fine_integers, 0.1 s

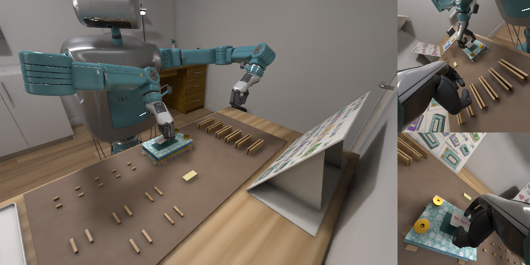R 466 -29 864, 2 0 -100, 97 -22 1, 18, tips 17 23 106, 17 68 107, 6 43 68. L 572 257 942, 0 0 -100, -1 100 0, 2, tips 18 -35 106, 18 -59 108, 6 -44 74. Base. Camera 932 -350 1230, -59 62 -52, 71 70 4
46577,-2899,86380,24511,19497,187,1807,1685,2280,10622,1739,6841,10745,645,4333,6819,57187,25707,94224,-146,31378,41,186,1766,-3467,10587,1827,-5949,10769,638,-4357,7407,0,0,0

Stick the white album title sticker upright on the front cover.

46172,-2990,85980,25445,18319,57,1529,1665,2328,10571,1799,6449,10612,643,4335,6870,57197,25732,94184,-147,31378,33,187,1755,-3462,10587,1816,-5968,10777,582,-4359,7444,0,1,0
